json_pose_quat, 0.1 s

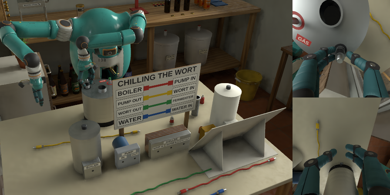R 391 -454 972, 0 0 -100, -100 -9 0, 21, tips 0 -20 146, 12 19 147, -12 18 146. L 346 -196 1003, 0 0 -100, 54 -84 0, 26, tips 0 22 145, 12 -21 146, -12 -21 147. Base. Camera 1815 -509 1877, -76 35 -55, 40 91 2
{"right": {"position": [0.391, -0.454, 0.972], "rotation": [0.001, -0.739, 0.674, 0.001], "gripper": 0.021, "thumb": [0.000, -0.020, 0.146], "index": [0.012, 0.019, 0.147], "middle": [-0.012, 0.018, 0.146]}, "left": {"position": [0.346, -0.196, 1.003], "rotation": [0.000, -0.959, -0.284, 0.000], "gripper": 0.026, "thumb": [0.000, 0.022, 0.145], "index": [0.012, -0.021, 0.146], "middle": [-0.012, -0.021, 0.147]}, "base": [0.000, 0.000, 0.000]}

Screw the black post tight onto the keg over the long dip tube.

{"right": {"position": [0.391, -0.454, 0.973], "thumb": [0.000, -0.020, 0.145]}, "left": {"position": [0.347, -0.195, 1.003], "rotation": [0.000, -0.868, -0.497, 0.000], "index": [0.012, -0.022, 0.146]}}
